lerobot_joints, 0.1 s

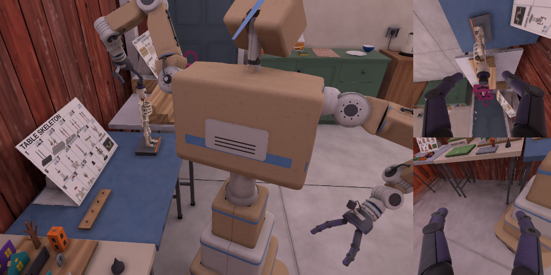R joints -20 83 -50 118 -59 15 73, -113 -324 152, -65 56 -51, 74 62 -26, 126, tips 0 -74 146, 0 74 147. L joints 155 22 80 113 67 24 48, 202 628 438, 46 11 -88, -23 97 -1, 74, tips 0 46 146, 0 -45 147. Torso joints 535. Base. Camera -763 -207 881, 77 36 -53, 42 -91 -1
{"right_j1.pos": -19.6, "right_j2.pos": 83.0, "right_j3.pos": -50.5, "right_j4.pos": 118.1, "right_j5.pos": -58.5, "right_j6.pos": 15.5, "right_j7.pos": 72.6, "right_grip.pos": 100, "right_thumb_x.pos": 0.0, "right_thumb_y.pos": -74.4, "right_thumb_z.pos": 146.1, "right_index_x.pos": 0.0, "right_index_y.pos": 73.7, "right_index_z.pos": 146.7, "left_j1.pos": 155.0, "left_j2.pos": 22.2, "left_j3.pos": 80.0, "left_j4.pos": 112.6, "left_j5.pos": 66.8, "left_j6.pos": 23.8, "left_j7.pos": 47.6, "left_grip.pos": 59, "left_thumb_x.pos": 0.0, "left_thumb_y.pos": 46.0, "left_thumb_z.pos": 145.7, "left_index_x.pos": 0.0, "left_index_y.pos": -44.9, "left_index_z.pos": 146.6, "t1.pos": 535.5, "forward.pos": 0.0, "left.pos": 0.0, "turn_left.pos": 0.0}

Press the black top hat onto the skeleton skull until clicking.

{"right_j1.pos": -19.6, "right_j2.pos": 82.9, "right_j3.pos": -50.5, "right_j4.pos": 117.9, "right_j5.pos": -58.6, "right_j6.pos": 15.5, "right_j7.pos": 72.5, "right_grip.pos": 100, "right_thumb_x.pos": 0.0, "right_thumb_y.pos": -74.4, "right_thumb_z.pos": 146.1, "right_index_x.pos": 0.0, "right_index_y.pos": 73.6, "right_index_z.pos": 146.8, "left_j1.pos": 157.0, "left_j2.pos": 22.7, "left_j3.pos": 77.0, "left_j4.pos": 113.8, "left_j5.pos": 67.8, "left_j6.pos": 24.3, "left_j7.pos": 44.9, "left_grip.pos": 59, "left_thumb_x.pos": 0.0, "left_thumb_y.pos": 46.4, "left_thumb_z.pos": 145.6, "left_index_x.pos": 0.0, "left_index_y.pos": -46.1, "left_index_z.pos": 146.3, "t1.pos": 536.1, "forward.pos": 0.0, "left.pos": -0.1, "turn_left.pos": 0.0}
